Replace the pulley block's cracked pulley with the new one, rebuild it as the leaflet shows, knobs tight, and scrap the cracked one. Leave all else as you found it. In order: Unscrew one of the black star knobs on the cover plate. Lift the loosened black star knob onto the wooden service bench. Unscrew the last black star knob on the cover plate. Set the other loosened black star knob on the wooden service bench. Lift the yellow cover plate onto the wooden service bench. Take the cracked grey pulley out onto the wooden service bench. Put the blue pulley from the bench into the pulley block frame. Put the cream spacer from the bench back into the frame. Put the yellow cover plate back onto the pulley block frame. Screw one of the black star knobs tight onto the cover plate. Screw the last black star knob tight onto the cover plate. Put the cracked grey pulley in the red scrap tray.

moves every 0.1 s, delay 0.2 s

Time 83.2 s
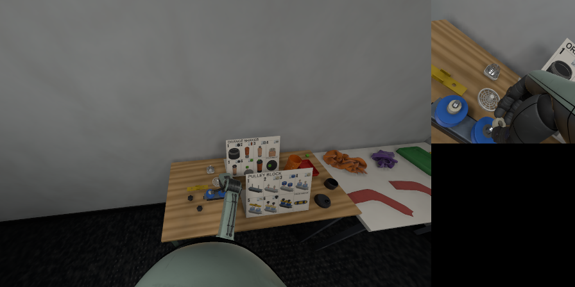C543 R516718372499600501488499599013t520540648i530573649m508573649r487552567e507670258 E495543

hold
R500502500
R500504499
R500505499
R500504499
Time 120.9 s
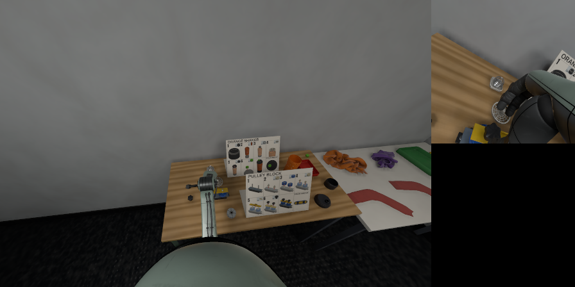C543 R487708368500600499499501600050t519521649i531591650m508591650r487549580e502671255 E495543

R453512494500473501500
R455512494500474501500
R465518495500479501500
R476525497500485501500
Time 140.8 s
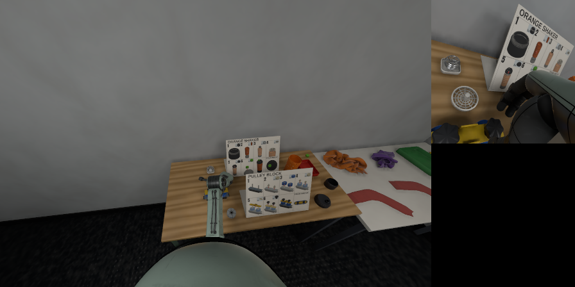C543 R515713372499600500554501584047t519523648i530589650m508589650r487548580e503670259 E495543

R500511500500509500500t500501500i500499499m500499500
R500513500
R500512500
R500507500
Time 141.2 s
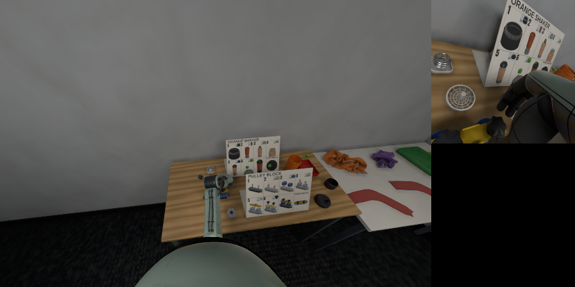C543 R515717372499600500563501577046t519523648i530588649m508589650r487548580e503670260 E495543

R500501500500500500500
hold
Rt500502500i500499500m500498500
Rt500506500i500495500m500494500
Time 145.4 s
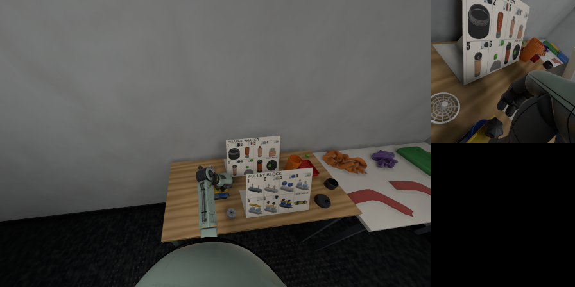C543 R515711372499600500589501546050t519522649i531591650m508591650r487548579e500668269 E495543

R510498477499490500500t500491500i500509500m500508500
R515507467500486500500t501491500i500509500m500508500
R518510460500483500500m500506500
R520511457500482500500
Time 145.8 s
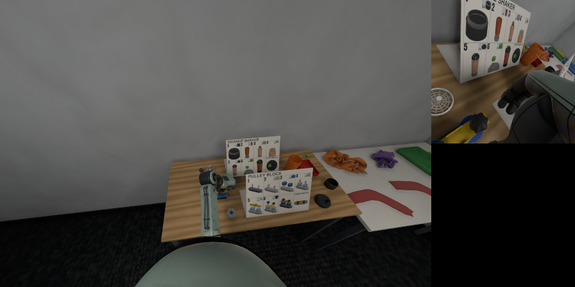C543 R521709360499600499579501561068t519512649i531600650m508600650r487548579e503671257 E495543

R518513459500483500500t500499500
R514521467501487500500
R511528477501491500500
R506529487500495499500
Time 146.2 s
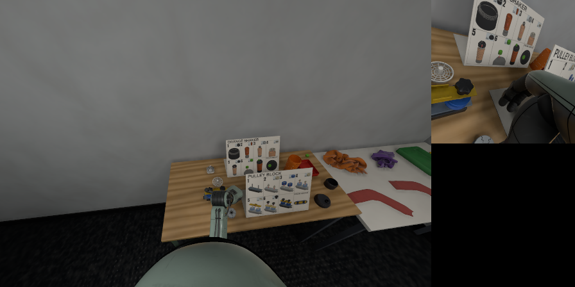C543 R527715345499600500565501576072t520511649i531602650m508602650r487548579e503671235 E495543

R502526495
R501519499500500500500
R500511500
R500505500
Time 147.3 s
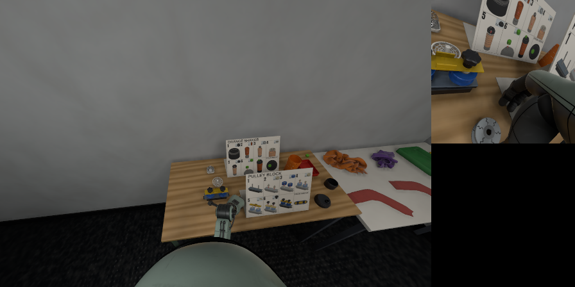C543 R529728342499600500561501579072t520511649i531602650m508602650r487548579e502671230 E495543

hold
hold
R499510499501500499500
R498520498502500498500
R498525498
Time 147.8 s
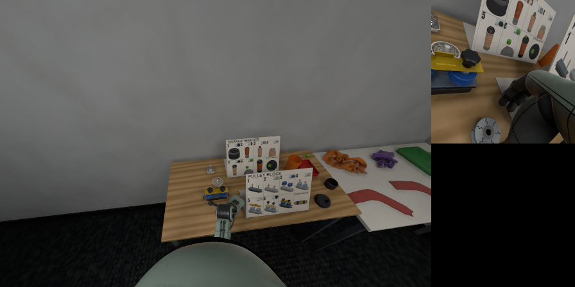C543 R529729342499600500561500579072t520511649i531602650m508602650r487548579e502671229 E495543

R498524499t500502500i500498500m500498500
R499519500t500503500i500499500m500499500
R500513500501500500500t500509500i500496500m500496500r500500499
R500507500t500501500i500499500m500499500r500500501
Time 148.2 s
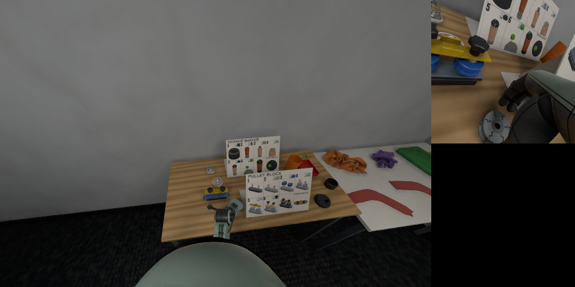C543 R529739341501600501561499579069t520512649i531601650m508601650r487548579e502671229 E495543

Rt500506500i500496500m500496500r500500499
Rt500497500i499500500m500499500r500500501
Rt500501500i500499500m500498500
Rt500503500i500496500m500496500
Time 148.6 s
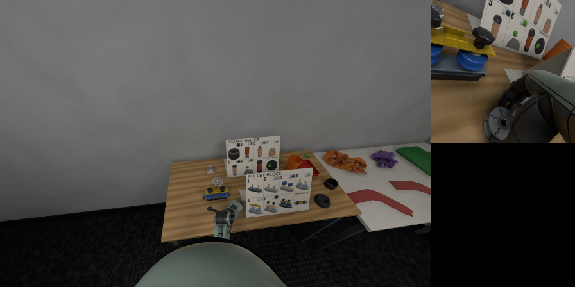C543 R529741341501600502561498579062t520516649i530598650m508598650r487548579e502671229 E495543

Rt500508500i500492500m500493500
Rt500510500i500490500m500490500
Rt500509500i500489500m500490500
Rt500502500i500499500m500498500r500500499
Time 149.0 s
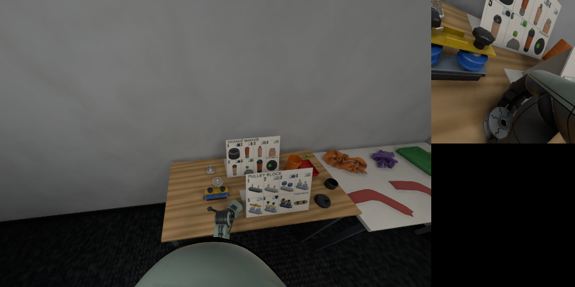C543 R529741341501600502561498579049t520523649i531590650m508591650r487548580e502671229 E495543

Rt501509498i499497499m500497498r500500497
Rt501517496i499495498m500495497r500500496
Rt501517496i499493498m500493497r500500496
Rt501517497i499490499m500490498r500500497
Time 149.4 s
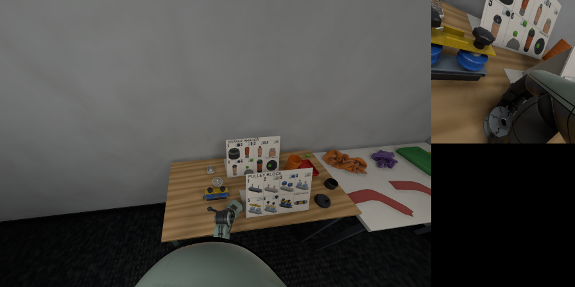C543 R529741341501600502561498579044t520526648i530589650m508589649r487548577e502671229 E495543

Ri499490499r500500497
R500498500r500500497
R500496500r500501497
R500492500r500501497
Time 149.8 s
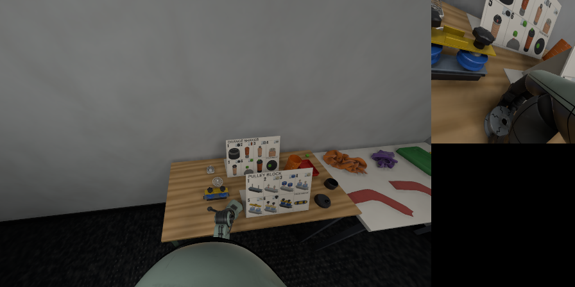C543 R529741341501600502561498579043t520526648i531587650m508588650r487549573e502671229 E495543

R500488500
R500486500r500501497
R500487500
R500492500
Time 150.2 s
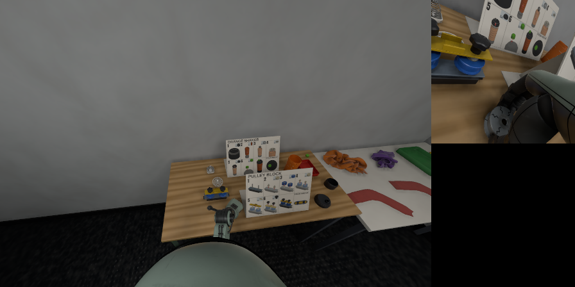C543 R529736341501600502561498579043t520526648i531587650m508588650r487550569e502671228 E495543

Rr500502499
hold
hold
R500489500
R500478500
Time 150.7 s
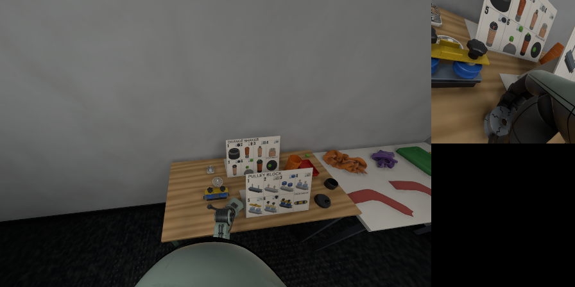C543 R529734341501600502561498579043t520526648i531587650m508588650r487552568e501671228 E495543

R500466500
R500459500
R499455501
R499455502
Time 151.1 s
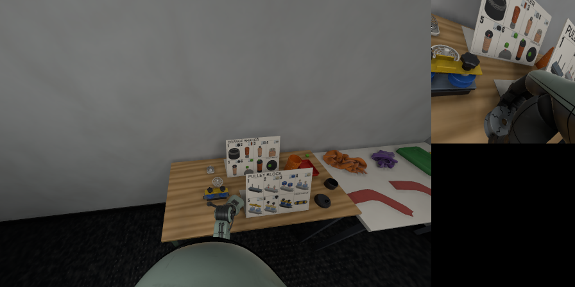C543 R529721341501600502561498579043t520526648i531587650m508588650r487552568e501671228 E495543

R500456502
R501458501
R501465500
R500474500
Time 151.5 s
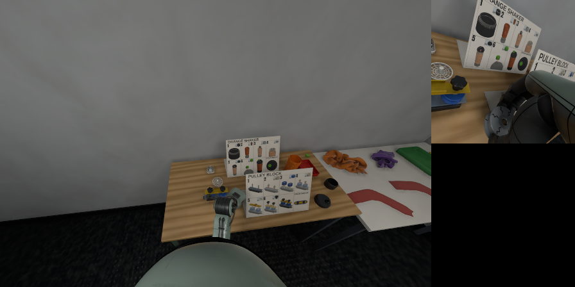C543 R529701341501600502561498579042t520526648i531587650m508588650r487552568e502671232 E495543

R500486501
hold
hold
hold
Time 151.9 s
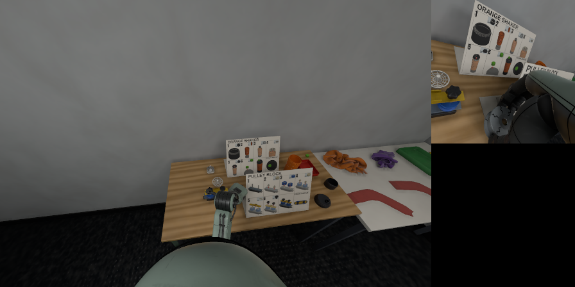C543 R529694342501600502561498579042t520526648i531587650m508588650r487552568e503671235 E495543

hold
B499500496
B497500490
B495500483
B493500476
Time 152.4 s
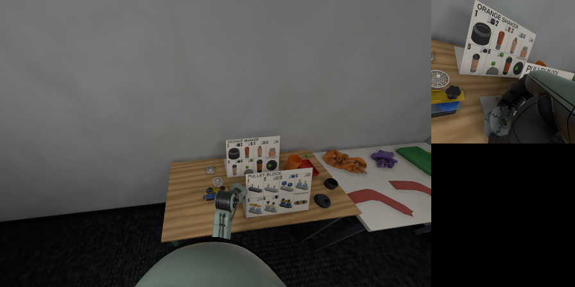C543 R529695342501600502561498579042t520526648i531587650m508588650r487552568e503671235 E495543

B492500469
R501500499 B490500462
B488501456
B486501451
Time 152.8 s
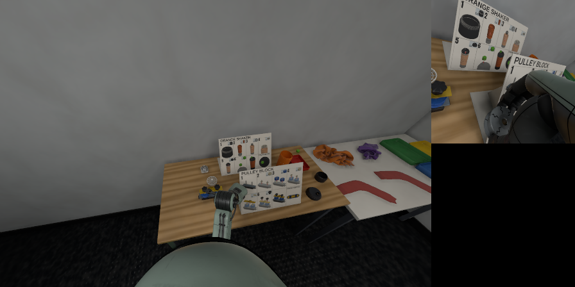C543 R529695342501600502561498579042t520526648i531587650m508588650r487552568e503671235 E495543

B485501448
R500499499 B484501444
B483501439
B482501437
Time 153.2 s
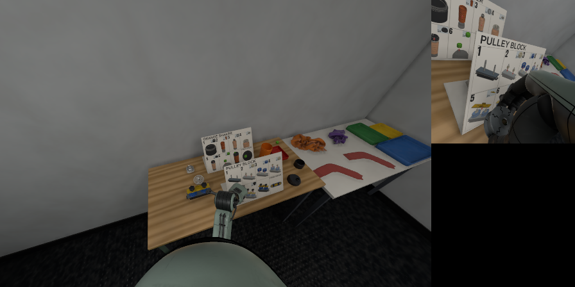C543 R529695342501600502561498579042t520526648i531587650m508588650r487552568e502671235 E495543

B481501434
B481501433
R501499499 B481501432
B481501433
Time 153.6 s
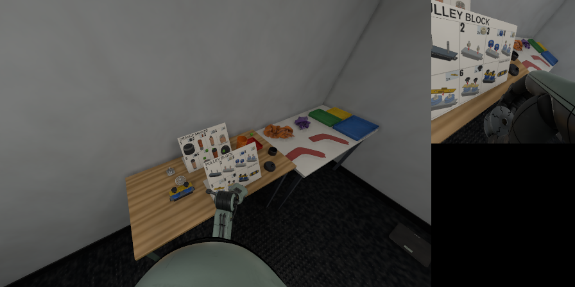C543 R529695342501600502561498579042t520526648i531587650m508588650r487552568e502671235 E495543

B482501434
R499500500 B482501436
B482501438
B483501441
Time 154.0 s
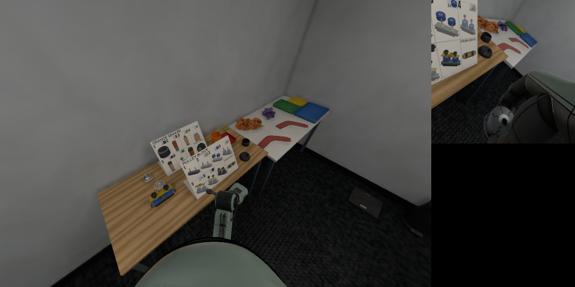C543 R529695341501600502561498579042t520526648i531587650m508588650r487552568e502671235 E495543

B485501445
B486501450
Rt500517496 B487501455
B489501460
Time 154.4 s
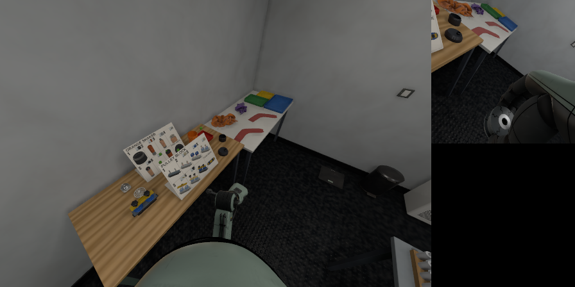C543 R529695342500600502561498579042t520526648i531587650m508588650r487552568e502671235 E495543

B491501466
B492501473
R499500501 B494501480
B496501487
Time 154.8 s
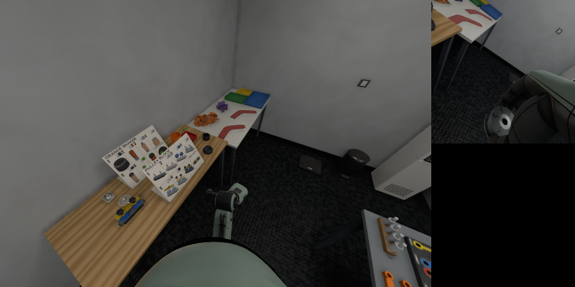C543 R529695342501600502561498579042t519526648i531587650m508588650r487552568e502671235 E495543

R498500501 B499501494
B502501498
B506501497
B512500495
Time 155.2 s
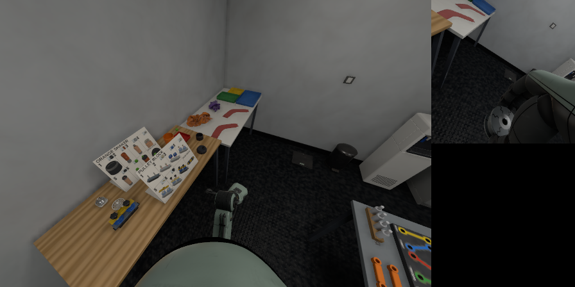C543 R529695342501600502561498579042t519526648i531587650m508588650r487552568e502671235 E495543

B518500492
B523500490
B529500487
B534500484
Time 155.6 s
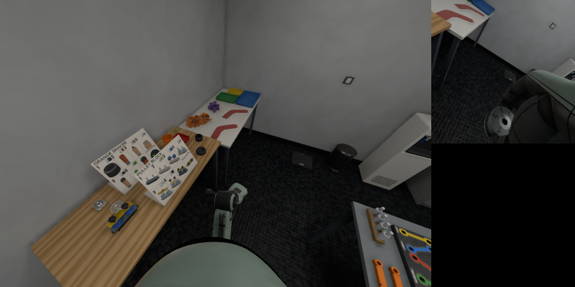C543 R529694342501600502561498579042t519526648i531587650m508588650r487552568e502672237 E495543

B538500483
B543499481
Rt502516497m499490497 B548499480
R501500501 B551499480
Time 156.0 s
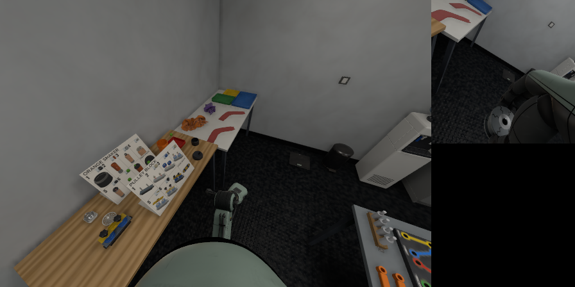C543 R529695342501600502561498579042t519526648i531587650m508588650r487552568e502671238 E495543

B554499479
B557499477
B560498477
B562498476
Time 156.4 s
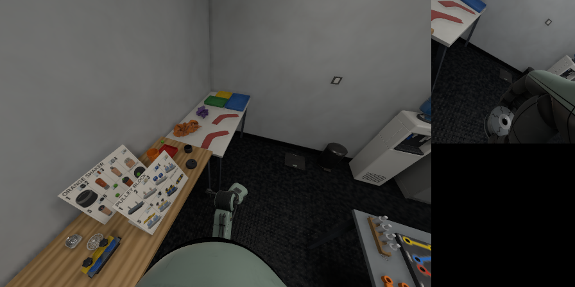C543 R529694342501600502561498579042t520526648i530587650m507588650r487552568e503671235 E495543

B564498477
B565498477
B565498478
B565498478
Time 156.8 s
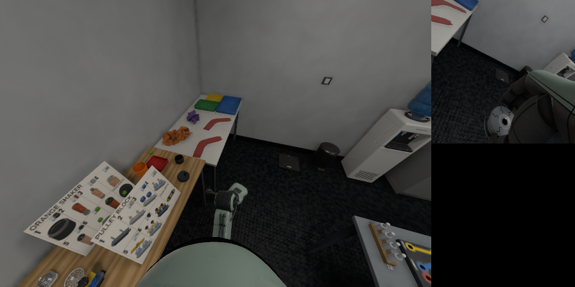C543 R529694342501600502561498579042t520526648i530587650m507588650r487552568e502671239 E495543

B565498478
B563498479
B561498480
B560499480
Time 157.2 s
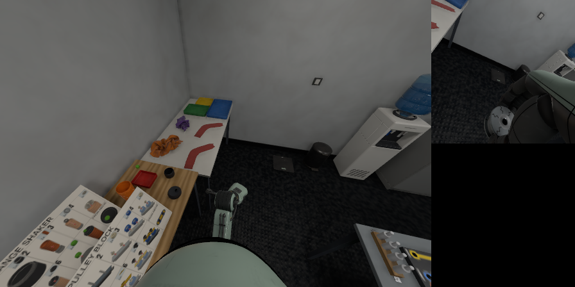C543 R529694342501600502561498579042t520526648i530587650m507588650r487552568e502671238 E495543

B558499481
B555499481
B551499482
B548499484
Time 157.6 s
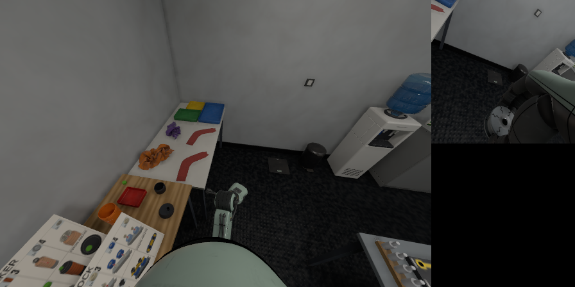C543 R529695342501600502561498579042t520526648i530587650m507588650r487552568e503671235 E495543

B543499485
B539499487
B534499489
B529499491
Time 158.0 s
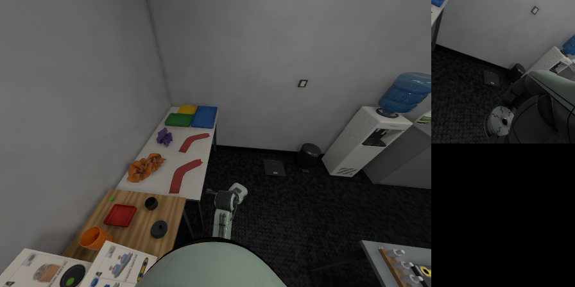C543 R529695341501600502561498579042t520526648i530587650m507588650r487552568e502671237 E495543

B523499493
B518499495
B513500496
Rt500516497m501490497 B507500498
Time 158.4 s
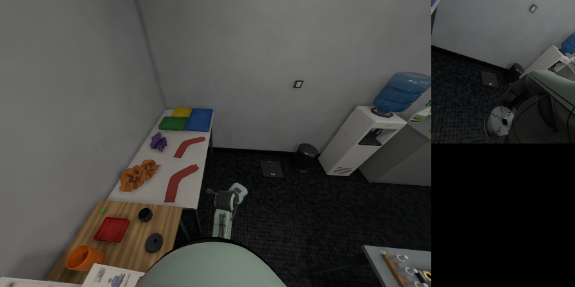C543 R529695341501600502561498579042t520526648i530587650m507588650r487552568e503671234 E495543

hold
hold
B500500500 E501500
E514502
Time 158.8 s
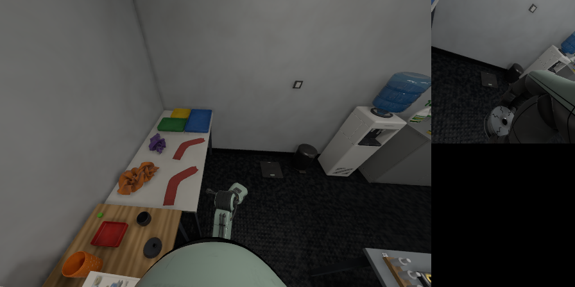C543 R529695341501600502561498579042t519526648i531587650m508588650r487552568e503671235 E495543

E539505
E572510
E604514
E628517
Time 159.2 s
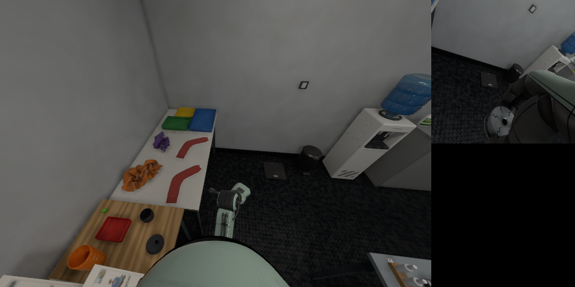C544 R539694339501600502568498573042t519526648i531587650m508588650r487552568e503671235 E501544

E642518
E643518
E632517
E609514
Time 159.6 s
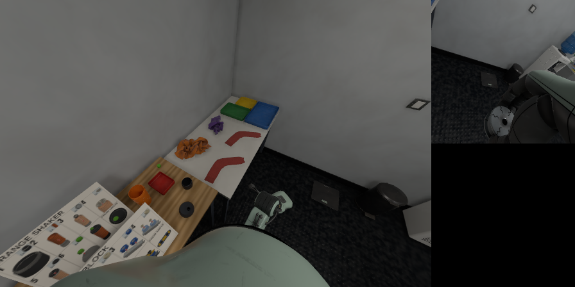C549 R597693298502600501598498519042t519526648i531587650m508588650r487552568e507670236 E537549

E577510
hold
hold
hold
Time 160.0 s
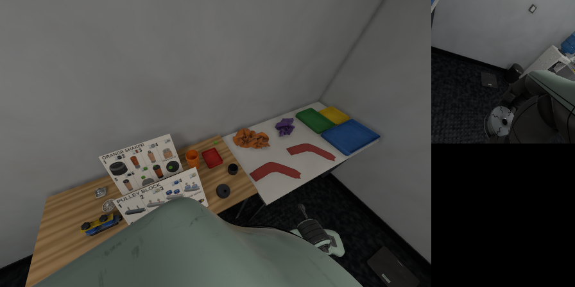C551 R615692260502600500598498481042t519526648i531587650m508588650r487552568e509669235 E559552

hold
Rt502517497
hold
hold
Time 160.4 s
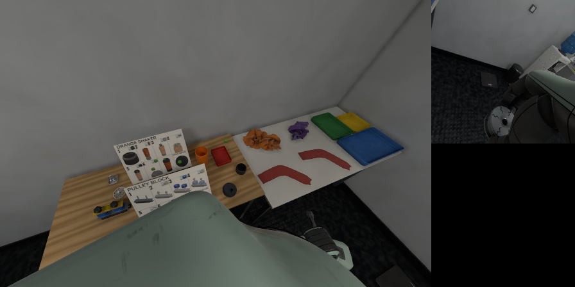C552 R616692256502600500597498478042t519526648i531587650m508588650r487552568e509669235 E561552

R493502512500495500500
R486505525500490500500
R480507537500486500500
R477507545500483501500
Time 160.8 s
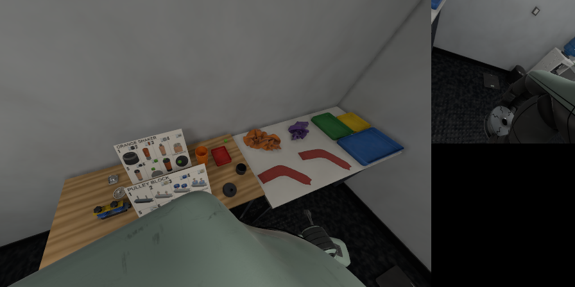C552 R612693263502600500599498488042t520526648i531587650m508588650r487552568e506668234 E561552

R476507547500481501500
R476508546500481501500
R474510546501481501500
R473509546501481501500
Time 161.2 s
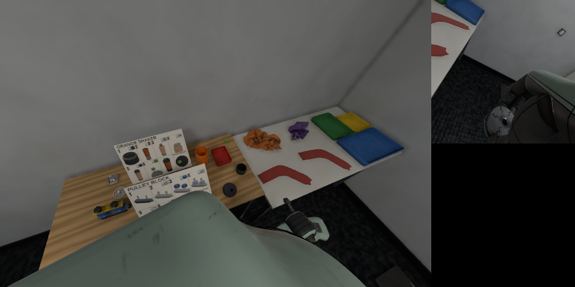C552 R603696281501600499599499512042t520526648i531587650m508588650r487552568e504668230 E561552

R472508545501481501500
R472508546502481501500
R472509546501481501500
R473509546501481501500
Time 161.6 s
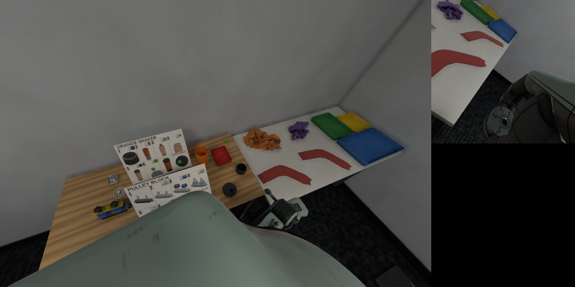C552 R591700301501600499592499540042t520526648i531587650m508588650r487552568e505668227 E561552

R472508546501481501500
R470508547501481501500
R470507547502481501500
R469508546502481501500
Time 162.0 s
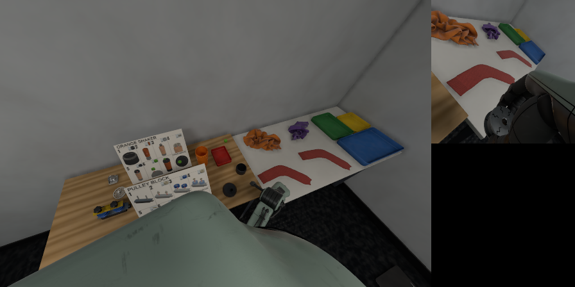C552 R576705324501600499574500567042t520526648i531587650m508588650r487552568e510668230 E561552

R469508546501482501500
R469508545501481501500
R470508545501481501500
R470508544501481501500
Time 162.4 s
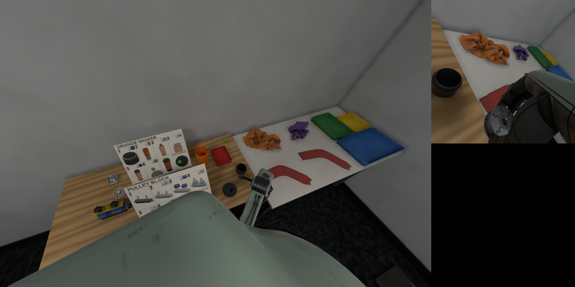C552 R562708343500600499552500585042t520526648i531587650m508588650r487552568e515669237 E561552

R470510544502481501500
R470511545502481501500
R470511545501482501500
R469509545501482500500
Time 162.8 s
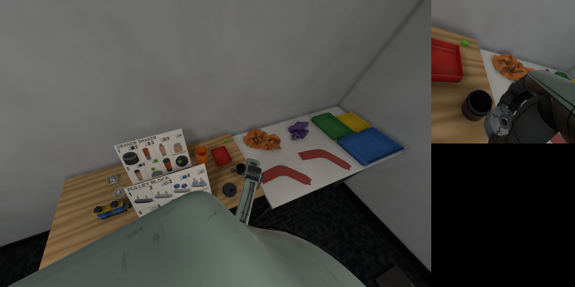C552 R550713360500600500529500596042t520526648i531587650m508588650r487552568e519668249 E561552

R468507545502481500500
R467506545502481501500
R468507543501481501500
R469508542501481501500
